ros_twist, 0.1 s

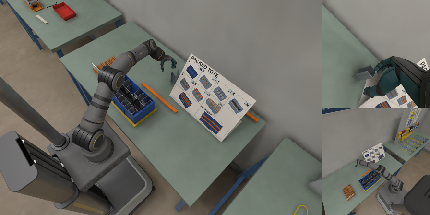R 647 132 142, -6 -17 -98, 96 -28 -1, 52, tips 12 7 105, 18 71 105, 3 72 105. Base. Camera 61 -450 1031, 36 39 -85, 74 -67 0

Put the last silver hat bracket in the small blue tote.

twist: {linear: {x: 0.109, y: -0.082, z: -0.016}, angular: {x: 0.00, y: 0.00, z: 0.00}}
gripper: {position: 0.052}
thumb: {thumb_x: 0.000, thumb_y: 0.000, thumb_z: 0.000}
index: {index_x: 0.000, index_y: 0.000, index_z: 0.000}
middle: {middle_x: 0.000, middle_y: 0.000, middle_z: 0.000}
cmd_vel: {linear: {x: 0.000, y: 0.000}, angular: {z: 0.00}}
